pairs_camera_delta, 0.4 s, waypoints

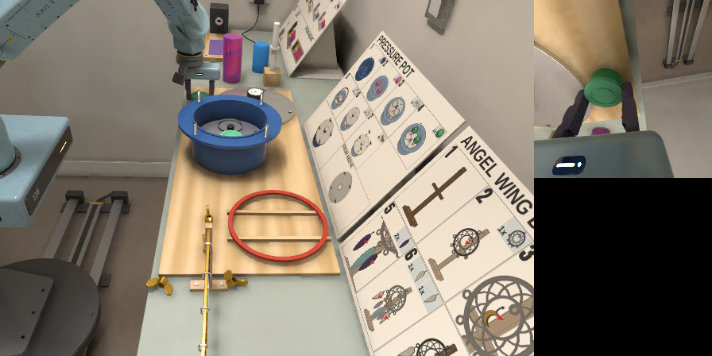R -205 -225 1109, -8 79 60, -99 -2 -11, 49. Base. Camera 549, 8 -79 -60

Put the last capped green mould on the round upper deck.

position x=+4 y=-32 z=-26 grip=-10 | base forward=+0 left=+0 turn_left=+0.0
